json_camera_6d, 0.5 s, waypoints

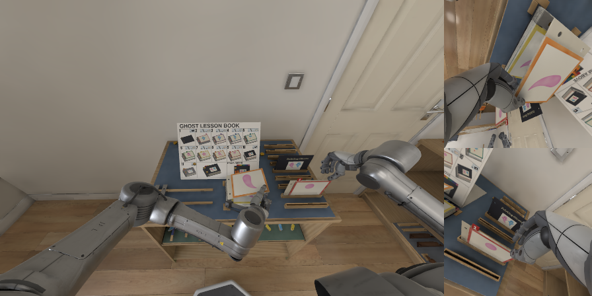R 438 108 612, 0 75 66, -2 -66 75, 18, tips 16 33 134, 25 68 135, 6 68 135, -12 69 131. L 178 175 627, 48 -64 61, -18 -75 -64, 0, tips 17 -41 134, 26 -58 135, 7 -57 135, -11 -47 60. Base. Head -12 41. Camera 1464, 0 -75 -66
{"right": {"position": [0.438, 0.108, 0.612], "rotation": [-1.000, 0.015, -0.016, -0.022, -0.661, 0.750], "gripper": 0.018, "thumb": [0.016, 0.033, 0.134], "index": [0.025, 0.068, 0.135], "middle": [0.006, 0.068, 0.135], "ring": [-0.012, 0.069, 0.131]}, "left": {"position": [0.178, 0.175, 0.627], "rotation": [-0.860, -0.191, 0.472, -0.184, -0.747, -0.639], "gripper": 0.000, "thumb": [0.017, -0.041, 0.134], "index": [0.026, -0.058, 0.135], "middle": [0.007, -0.057, 0.135], "ring": [-0.011, -0.047, 0.060]}, "base": [0.000, 0.000, 0.000], "head": [-0.205, 0.724]}

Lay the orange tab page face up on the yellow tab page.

{"right": {"position": [0.438, 0.107, 0.611], "rotation": [-1.000, 0.006, -0.025, -0.023, -0.660, 0.751], "gripper": 0.018, "thumb": [0.016, 0.035, 0.134], "index": [0.024, 0.067, 0.135], "middle": [0.006, 0.068, 0.136], "ring": [-0.012, 0.069, 0.131]}, "left": {"position": [0.178, 0.186, 0.636], "rotation": [-0.862, -0.215, 0.459, -0.161, -0.743, -0.649], "gripper": 0.000, "thumb": [0.016, -0.058, 0.129], "index": [0.023, -0.049, 0.132], "middle": [0.006, -0.050, 0.131], "ring": [-0.011, -0.047, 0.060]}, "base": [0.000, 0.000, 0.000], "head": [-0.205, 0.724]}
